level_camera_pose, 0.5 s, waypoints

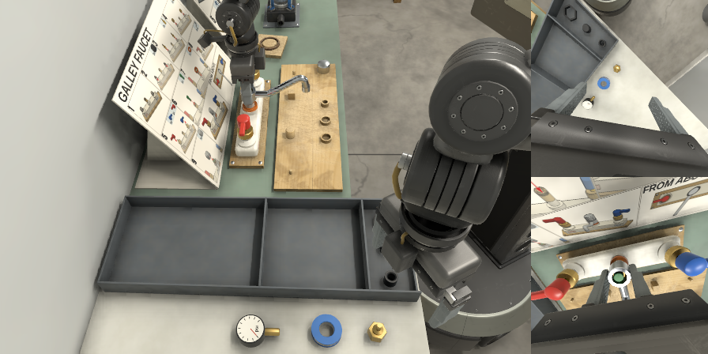R -85 666 778, 0 100 0, 6 0 100, 35. L 147 522 241, 0 100 0, 43 0 -90, 110. Camera 761, -5 78 62, 100 7 0
R479666444500600500506500600035 L537631310500600500543500410110

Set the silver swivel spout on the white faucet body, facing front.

R479670444500600500506500600001 L537630310
